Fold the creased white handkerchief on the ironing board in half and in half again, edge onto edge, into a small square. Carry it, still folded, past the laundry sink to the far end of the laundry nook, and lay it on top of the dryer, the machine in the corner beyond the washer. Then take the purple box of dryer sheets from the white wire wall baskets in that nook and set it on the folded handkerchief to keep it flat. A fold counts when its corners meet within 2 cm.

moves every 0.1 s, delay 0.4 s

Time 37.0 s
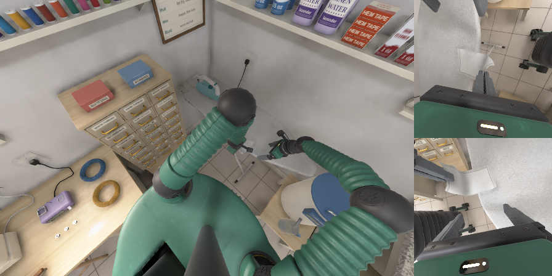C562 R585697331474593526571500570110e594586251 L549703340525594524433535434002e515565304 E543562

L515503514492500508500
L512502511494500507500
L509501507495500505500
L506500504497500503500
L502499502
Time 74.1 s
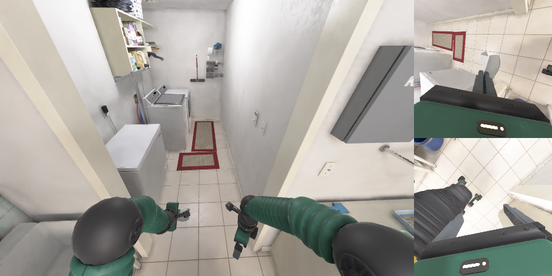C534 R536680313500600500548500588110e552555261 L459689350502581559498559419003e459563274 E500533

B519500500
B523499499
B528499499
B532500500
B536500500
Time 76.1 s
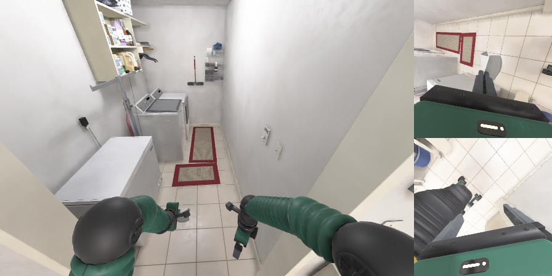C533 R536680314500600500548500588110e552555258 L459689351502581559498559419003e459564271 E500533

B574500499
B574500499
B574500499
B574499500
B573500500
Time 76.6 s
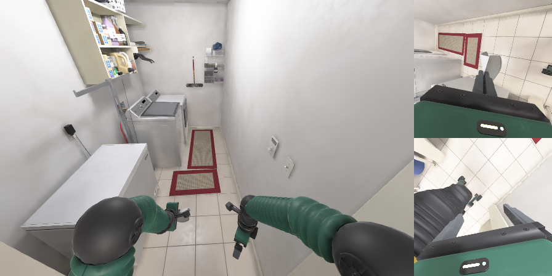C533 R536680314500600500548500588110e552555258 L459689351502581559498559419003e459564271 E500533

B572500499
B572500499
B571499499
B569499499
B567500499
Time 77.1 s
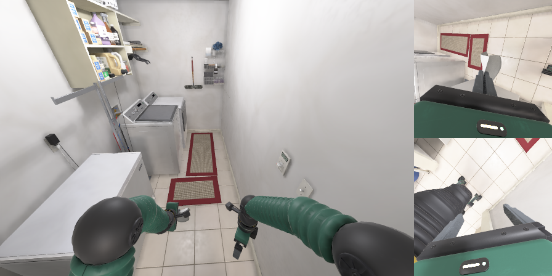C533 R536680314500600500548500588110e552555257 L459689350502581559498559419003e459564271 E500533

B565500499
B563500499
B560499500
B557499500
B555500499
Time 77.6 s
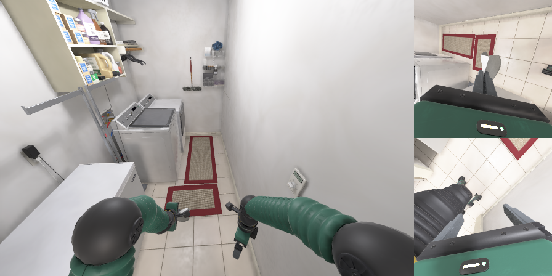C534 R535680314500600500548500588110e552555257 L458689350502581559498559419003e459564271 E500533

B552500499
B548500500
B544500500
B541500499
B537500499
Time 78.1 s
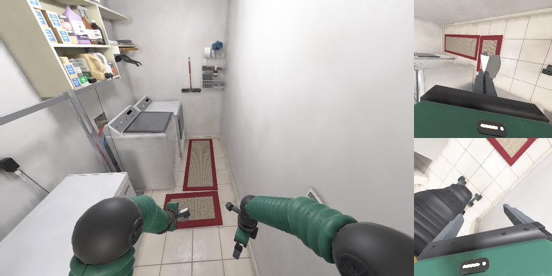C533 R535680314500600500548500588110e552555258 L459689350502581559498559419003e459564272 E500533

B533500500
B529500500
B525499500
B521500500
B517500500
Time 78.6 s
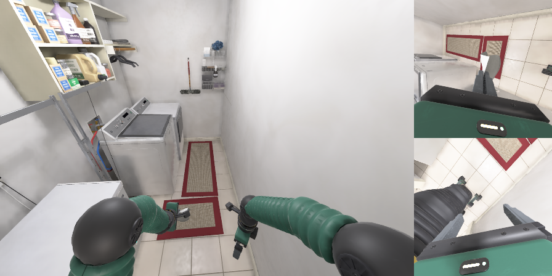C534 R536680313500600500548500588110e552555259 L459689350502581559498559419003e459563272 E500533

B512500499
B507500499
hold
hold
hold
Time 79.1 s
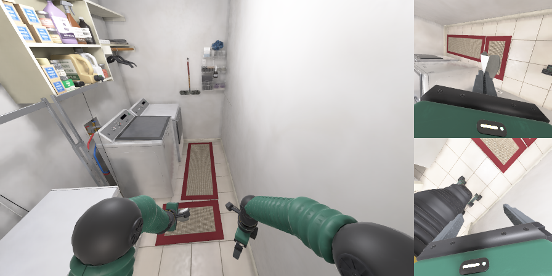C534 R536680313500600500548500588110e552555260 L459689350502581559498559419003e459563273 E500533

hold
hold
hold
hold
hold
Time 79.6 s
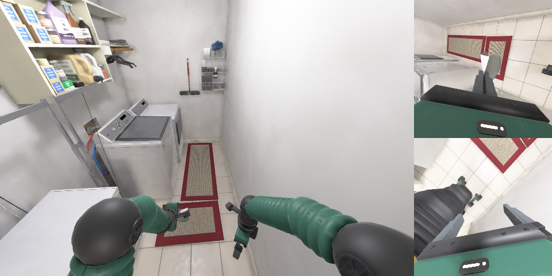C533 R536680314500600500548500588110e552555262 L459689351502581559498559419003e459564275 E500533

hold
B502500500
B505500500
B509500500
B513500500
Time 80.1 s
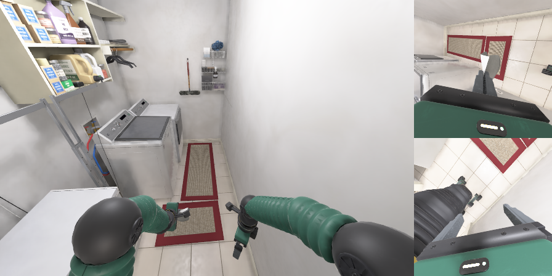C533 R536680314500600500548500588110e552555261 L459689351502581559498559419003e459564275 E500533

B516500500
B520500500
B524500500
B527500500
B531500501
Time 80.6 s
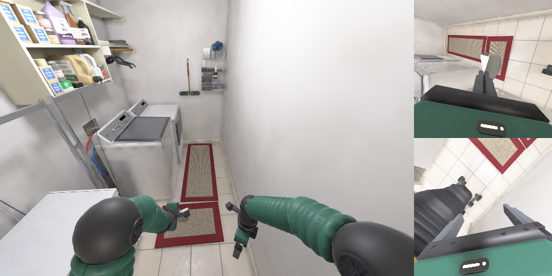C533 R536680314500600500548500588110e552555261 L459689351502581559498559419003e459564275 E500533

B534500501
B537500500
B541500500
B544500501
B547500501
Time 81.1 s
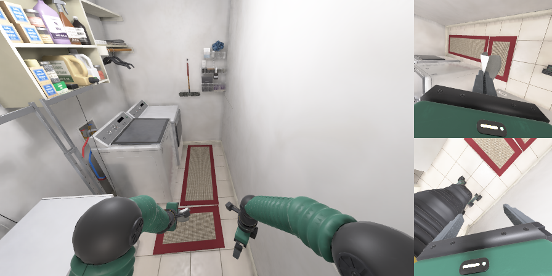C533 R536680314500600500548500588110e552555260 L459689351502581559498559419003e459564274 E500533

B550500500
B553500500
B555500501
B558500501
B560499500
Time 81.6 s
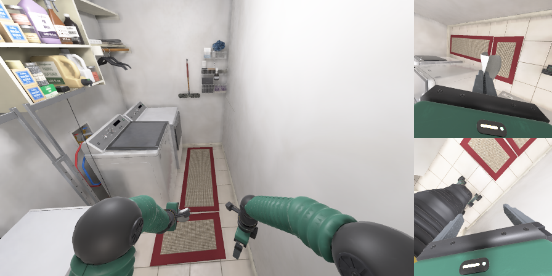C533 R536680314500600500548500588110e552555259 L459689351502581559498559419003e459564273 E500533

B562499500
B565500501
B567500501
B568500500
B569500500
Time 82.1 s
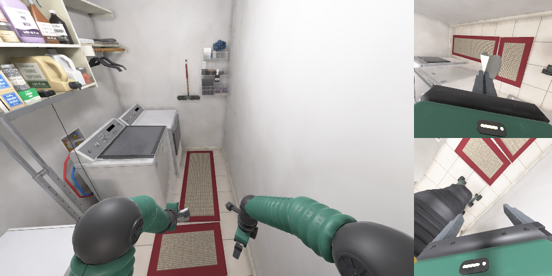C533 R536680314500600500548500588110e552555258 L459689351502581559498559419003e460564272 E500533

B571500501
B572500501
B573500501
B574500501
B574500501
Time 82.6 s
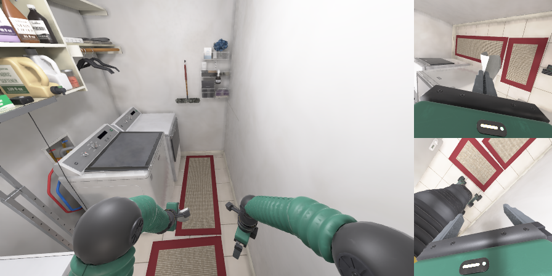C533 R536680314500600500548500588110e552555258 L459689351502581559498559419003e459564271 E500533

B574500500
B575500500
B575500501
B575500501
B575500501
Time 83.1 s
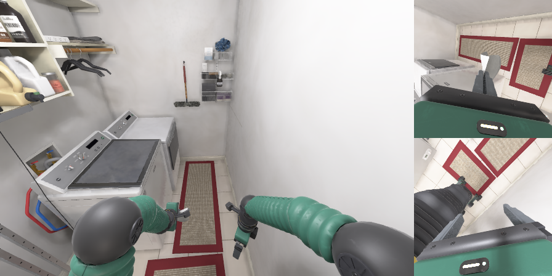C533 R536680314500600500548500588110e552555257 L459689351502581559498559419003e459564271 E500533

B574500501
B573499500
B572499500
B571500501
B570500501
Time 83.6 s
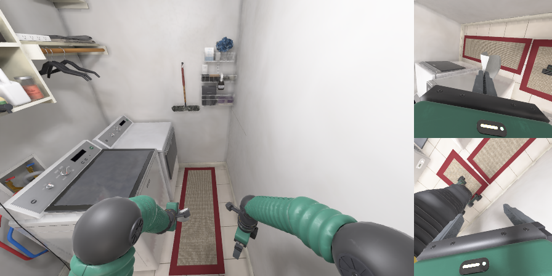C533 R536680314500600500548500588110e552555257 L459689351502581559498559419003e459564271 E500533

B569500501
B567500501
B565500500
B563500500
B560500501
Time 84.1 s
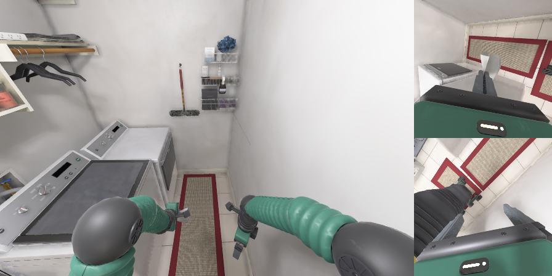C533 R536680314500600500548500588110e552555257 L459689350502581559498559419003e459564271 E500533

B558500501
B556500500
B554500500
B551500501
B547500501
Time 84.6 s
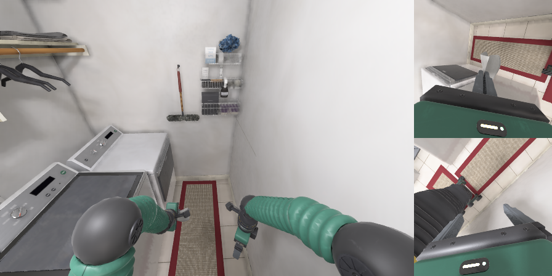C534 R536680314500600500548500588110e552555258 L459689350502581559498559419003e459564271 E500533

B544500500
B542500500
B539500500
B535500500
B531500501
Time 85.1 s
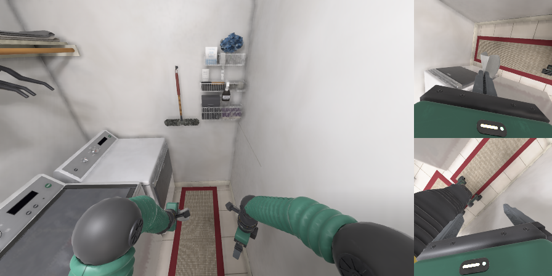C534 R536680313500600500548500588110e552555258 L459689350502581559498559419003e459564271 E500533

B528500501
B525500500
B521500500
B517499500
B513499500
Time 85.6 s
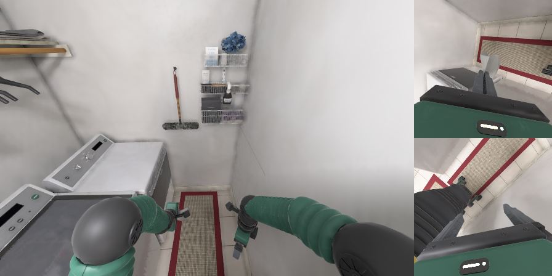C534 R536680313500600500548500588110e552555259 L459689350502581559498559419003e459563272 E500533

B510500500
B506501500
hold
hold
hold
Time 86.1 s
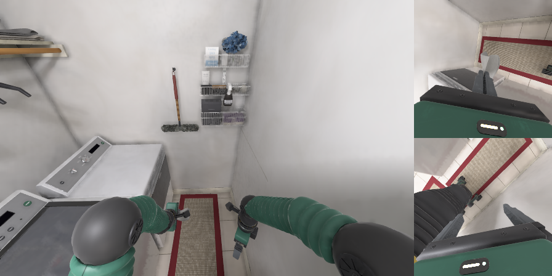C534 R536680313500600500548500588110e552555260 L459689350502581559498559419003e459563274 E500533

hold
hold
hold
hold
hold
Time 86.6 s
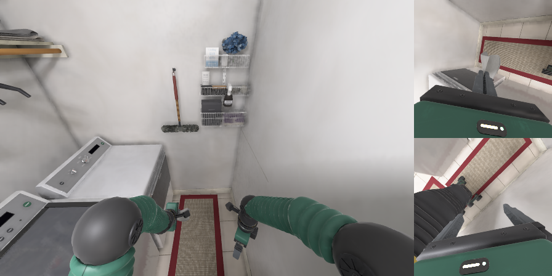C533 R536680314500600500548500588110e552555262 L459689351502581559498559419003e460564275 E500533

hold
hold
hold
hold
B501500500
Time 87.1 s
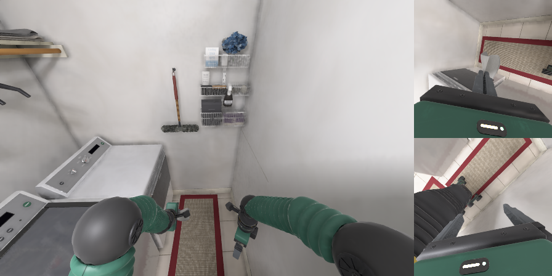C533 R536680314500600500548500588110e552555262 L459689351502581559498559419003e459564275 E500533

B504500500
B511501500
B518501501
B525502501
B533502501
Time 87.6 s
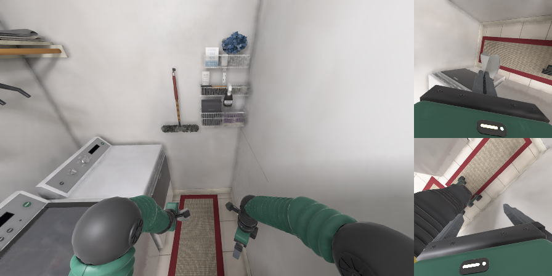C533 R536680314500600500548500588110e552555262 L459689351502581559498559419003e459564275 E500533

B539503502
B545503502
B550503502
B555503502
B560504502
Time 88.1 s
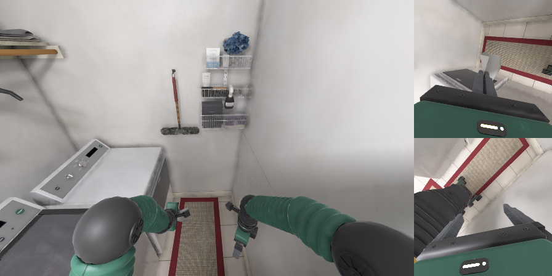C533 R536680315500600500548500588110e552556261 L459689351502581559498559419003e459564274 E500533

B564504503
B566504503
B568505503
B570505503
B571504502
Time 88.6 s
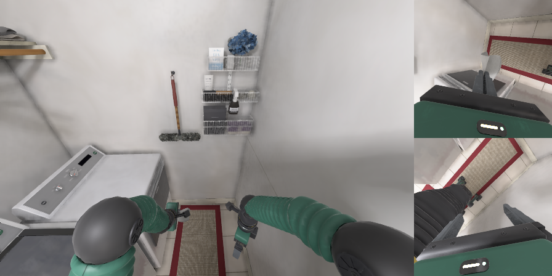C533 R535680314500600500548500588110e552555259 L458689351502581559498559419003e459564272 E500533

B570504502
B569505503
B568505503
B566504503
B563504503
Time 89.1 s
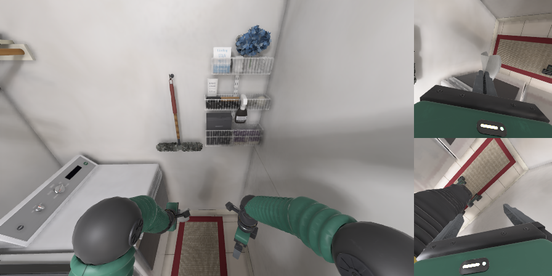C533 R536680314500600500548500588110e553555258 L459689351502581559498559419003e460564271 E500533

B559504502
B554504502
B549503502
B543502502
B537502501
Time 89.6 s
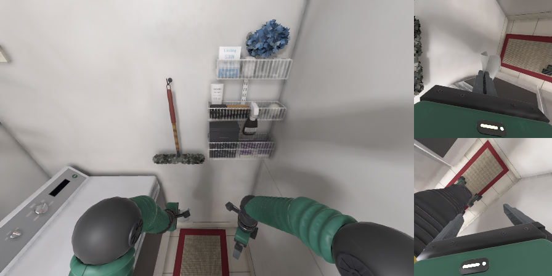C534 R536680313500600500548500588110e553555257 L459689350502581559498559419003e460564271 E500533

B531502501
B524502501
B517501501
B509501500
hold
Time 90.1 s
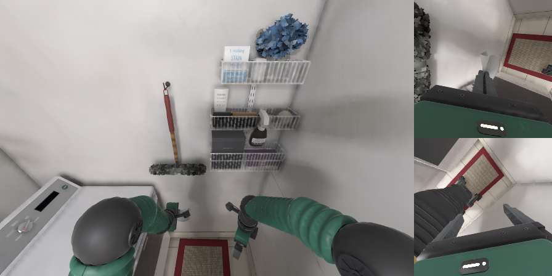C534 R536680313500600500548500588110e552555259 L459689350502581559498559419003e460563272 E500533

hold
hold
hold
hold
hold
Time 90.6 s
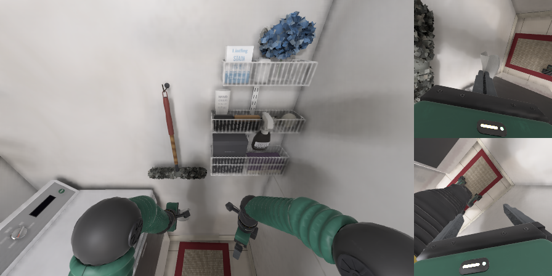C534 R536680313500600500548500588110e552555261 L459689350502581559498559419003e460563274 E500533

hold
hold
L498498498496500500500
L495499499491499500500
L492499500486499501500
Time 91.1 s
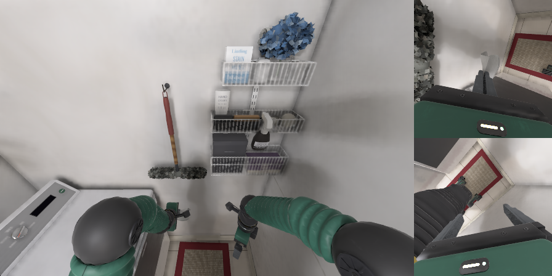C533 R536680314500600500548500588110e552555261 L459689350502581559498559419003e459564275 E500533

L488499500483499501500
L481498498481498501500
L475498497483495500500
L468498496490490499500
L461498495497485500500
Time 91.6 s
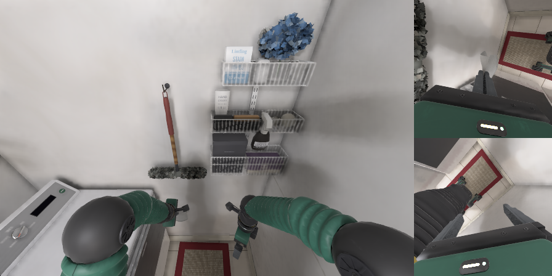C533 R536680314500600500548500588110e552555262 L456689351501589546498546411003e456563275 E500533

L454498494501482500500
L449498493502481501500
L448499493501481501500
L449499492501481501500
L454499491503481502500
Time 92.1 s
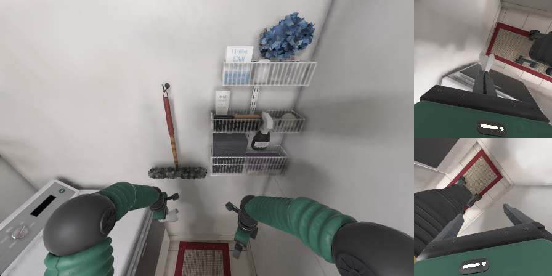C533 R536680314500600500548500588110e552555261 L440689349496596528515529405003e446565277 E500533

L459499489504481503500
L465498488504482504500
L467497487504482505500
L469498486505481505500
L469498486505481505500
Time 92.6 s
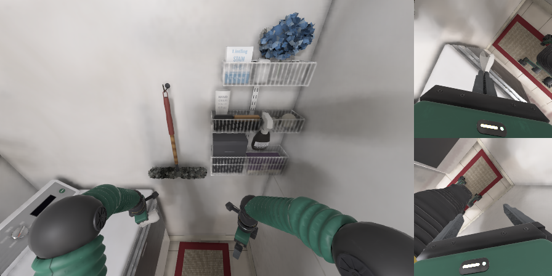C533 R536680314500600500548500588110e553555261 L415689345484595529545533417003e441565276 E500533

L469499485504482505500
L467499485504482505500
L463499486504481506500
L459499488504481506500
L454500492503483506500
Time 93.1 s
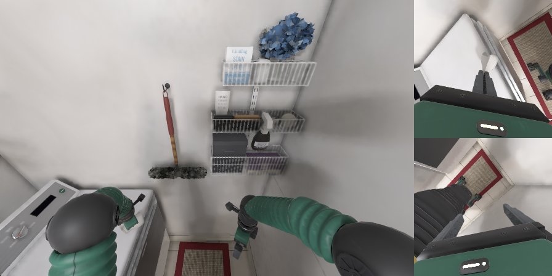C533 R536680314500600500548500588110e552555262 L399689339470591528565542437003e446566278 E500533

L449501495502484505500
L447501496502485505500
L450501496502486505500
L469500497501492504500
L489499498
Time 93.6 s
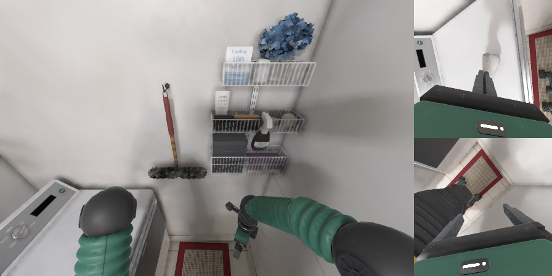C533 R536680314500600500548500588110e552555262 L375689333452585520578552466003e450571286 E500533

hold
hold
hold
hold
hold
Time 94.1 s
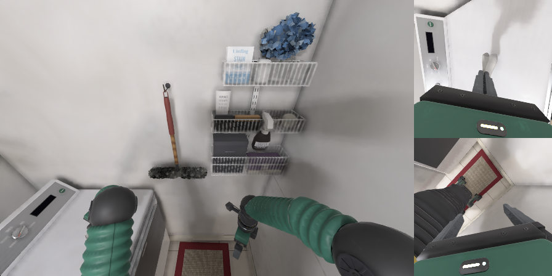C533 R536680314500600500548500588110e553555261 L359690331444582513579557479003e445579292 E500533

hold
hold
L501498499500499500500
hold
L499498499
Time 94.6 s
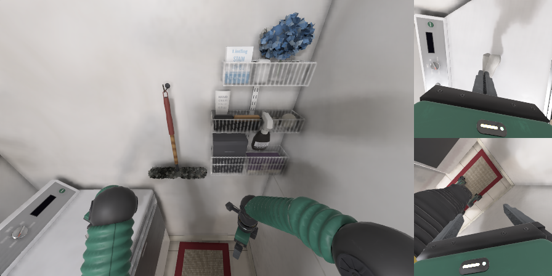C533 R536680314500600500548500588110e553555261 L359690331444582513579557478003e445580293 E500533

L483499498501495501500
L462500497502490503500
L449501496502487505500e482529518
L447501496502486505500e482534518
L454501497501487505500e482532514
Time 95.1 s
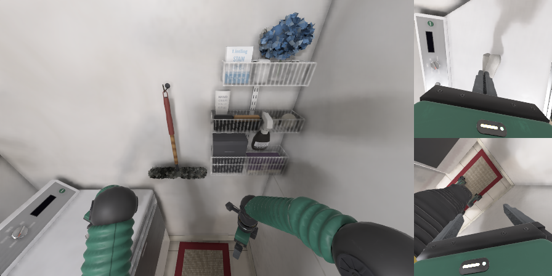C533 R536680314500600500548500588110e552555261 L358690331444582513579557480003e445580293 E500533

L463500497501490504500e484527510
L482504497501494504500e496522510
L501511498501498504500
L512515499501500504500
L515515500500500504500
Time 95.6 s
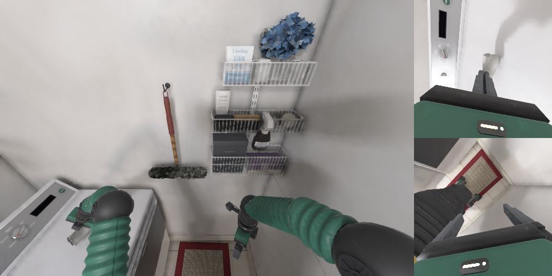C533 R536680314500600500548500588110e553555261 L334692329437578500578563499003e436593299 E500533

L515516499500500504500
L515516499500500504500
L516514499500500504500
L517513499500500505500
L517513499500499505500
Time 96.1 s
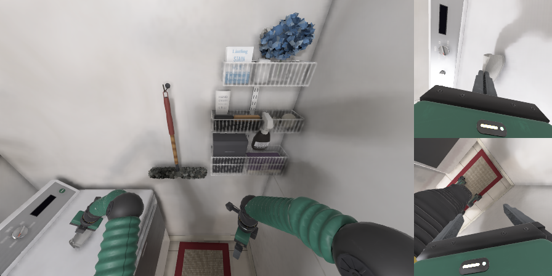C533 R536680314500600500548500588110e553555261 L335699329432574498574568502003e439602304 E500533

L517513499500500505500
L517512499500500505500
L518512499500500506500
L518512499500500506500
L518512499500500506500
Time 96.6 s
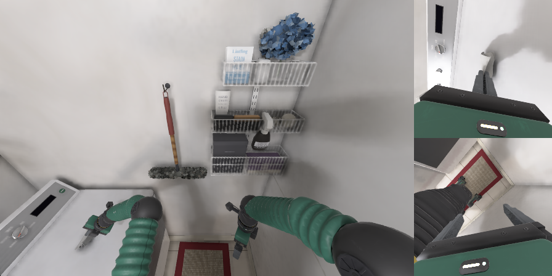C533 R536680314500600500548500588110e553555261 L343708330427568498568573502003e450613308 E500533

L515509499500500506500
L512507499500500505500
L509505499500500504500
L507503499500500503500
L504501499
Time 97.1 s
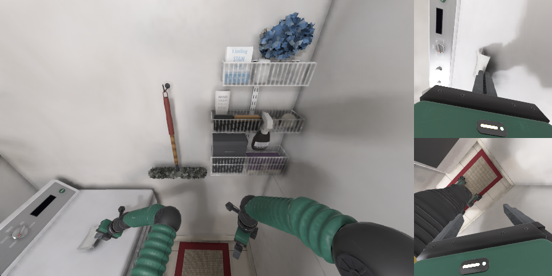C533 R536680314500600500548500588110e552555261 L352715330420561498561580501003e465627309 E500533

hold
hold
L500499499501500500519
hold
L501498499
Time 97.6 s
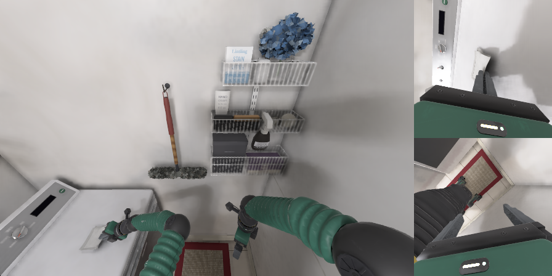C533 R536680314500600500548500588110e552555261 L355717330417556498556583501003e472636306 E500533

hold
L504498499
L510496499500500498500
L517490500500500497500
L521483500500500495500
L520480499500499492500
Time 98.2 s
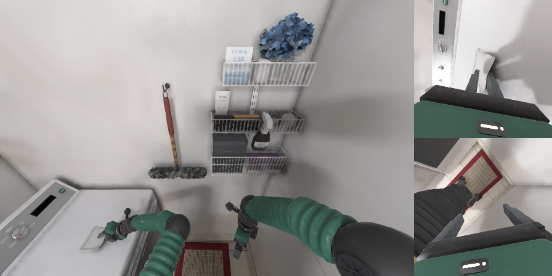C533 R536680314500600500548500588110e552555261 L355717330417556499556583502022e473636306 E500533

L512481499500499487500
L503483499500499482500
L496480499500500480500
L493477499500500480500
L493475499500500480500
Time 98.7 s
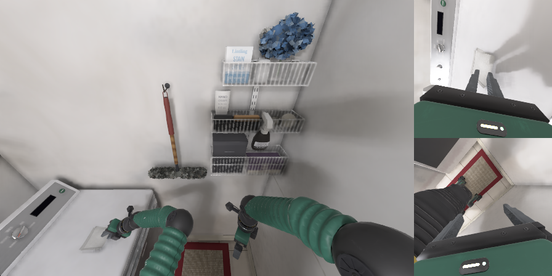C533 R536680314500600500548500588110e552555261 L363712330422562499562578502022e475624306 E500533

L495475500501500481500
L496478499501500483500
L497482499500500487500
L498486499500500491500
L499490500500500494500
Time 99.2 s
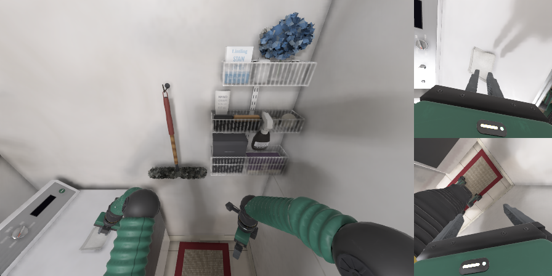C533 R536680314500600500548500588110e552555261 L363702330446584498584554502022e450593301 E500533

hold
L501497499501500499500
hold
hold
hold
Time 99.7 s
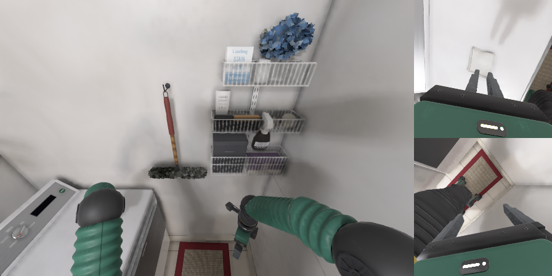C533 R536680314500600500548500588110e553555261 L362695330464593499593536502022e435583293 E500533

hold
R501497499 L500497499
R501492499e500493502 L500491499e501495502
R501483499e500484502 L501482499e501486502
R501476499e500478501 L501475499e501479501
R502473498e500477499 L501472498e501477500
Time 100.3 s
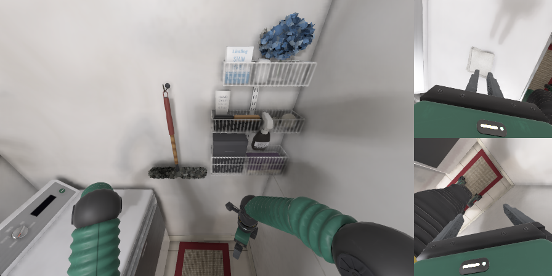C533 R536680314500600500548500588110e553555261 L362694330465594500594535502022e435582293 E500533

R501473498e500478499 L501472498e501477500
R501477499e501479502 L502477499e500480501
R501485500e501483506 L501485499e498485503
L501493499
hold
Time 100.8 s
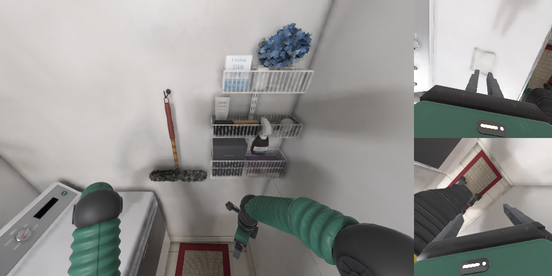C533 R536679314500600500548500588110e552555260 L361693330465594500594535502022e435582292 E500533

hold
hold
hold
R508491505503501500500
R517483514506501501500
